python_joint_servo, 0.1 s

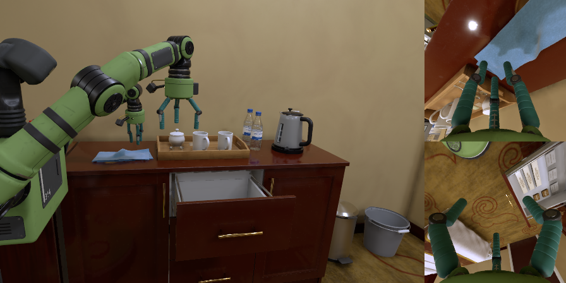R joints 137 -15 -120 33 -32 109 -135, 469 59 481, 0 0 -100, 0 100 0, 102. L joints 71 95 -44 108 92 -115 88, 324 506 320, 3 13 -99, -97 24 1, 35. Torso joints 520. Camera 384 -742 659, 23 94 -26, 97 -22 5
right.servo_j([2.383, -0.263, -2.090, 0.569, -0.561, 1.894, -2.357])
right.gripper.move(0.102)
left.servo_j([1.243, 1.663, -0.773, 1.877, 1.610, -2.014, 1.536])
left.gripper.move(0.035)
torso.move(0.520)

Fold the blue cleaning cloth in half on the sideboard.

right.servo_j([2.379, -0.260, -2.077, 0.570, -0.574, 1.895, -2.353])
left.servo_j([0.863, 1.632, -0.418, 1.874, 1.569, -2.046, 1.429])
